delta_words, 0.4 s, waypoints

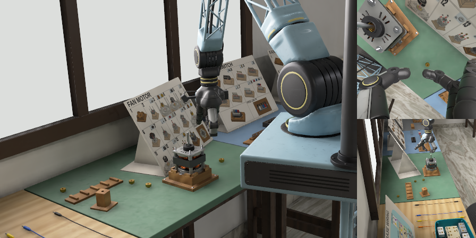R 85 589 1784, 0 100 -1, -9 1 100, 26, tips 0 -26 157, 30 122 159, 0 24 160, -30 124 157. Base. Camera 1524, -2 29 96, 100 6 0

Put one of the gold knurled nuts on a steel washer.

R right 22 down 34 away 25 cw 25 close 1t500501500i500504496m500499500r500500500 B500500500
